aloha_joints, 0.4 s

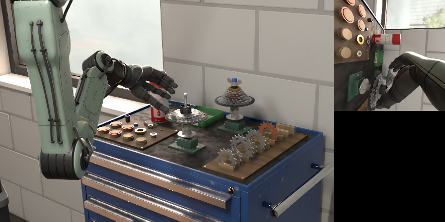R joints -53 -2 122 -38 -68 -24, 498 294 145, 69 -38 -62, 54 84 8, 101, tips 19 -4 149, 27 116 150, 5 116 150, -16 117 145. Torso joints 820. Base. Camera -190 -1109 656, 42 85 -33, 89 -46 -5
[-0.927, -0.034, 2.125, -0.669, -1.192, -0.419, 0.88, 0.019, -0.004, 0.149, 0.027, 0.116, 0.150, 0.005, 0.116, 0.150, -0.016, 0.117, 0.145, 0.820, 0.000, 0.000, 0.000]

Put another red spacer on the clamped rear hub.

[-0.999, -0.023, 2.090, -0.706, -1.206, -0.352, 0.61, 0.019, 0.012, 0.149, 0.027, 0.100, 0.150, 0.005, 0.099, 0.150, -0.016, 0.099, 0.145, 0.820, 0.000, 0.000, 0.000]
